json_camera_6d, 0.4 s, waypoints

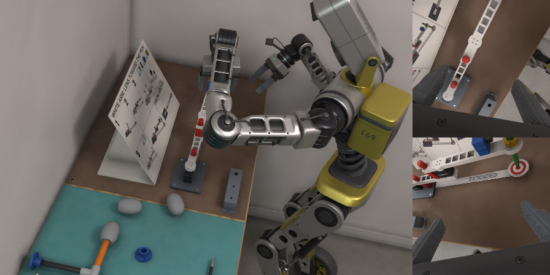R 179 -191 2014, -74 63 23, -11 -45 89, 108. L 32 -161 1795, -12 58 81, 99 2 13, 90. Base. Camera 2219, 10 -73 -68
{"right": {"position": [0.179, -0.191, 2.014], "rotation": [-0.665, -0.631, -0.401, -0.107, -0.450, 0.887], "gripper": 0.108}, "left": {"position": [0.032, -0.161, 1.795], "rotation": [-0.057, -0.817, 0.575, 0.991, 0.024, 0.132], "gripper": 0.090}, "base": [0.000, 0.000, 0.000]}

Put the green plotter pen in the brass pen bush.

{"right": {"position": [0.179, -0.191, 2.014], "rotation": [-0.665, -0.631, -0.400, -0.107, -0.450, 0.886], "gripper": 0.108}, "left": {"position": [0.031, -0.131, 1.740], "rotation": [-0.126, -0.805, 0.580, 0.984, -0.028, 0.174], "gripper": 0.100}, "base": [0.000, 0.000, 0.000]}
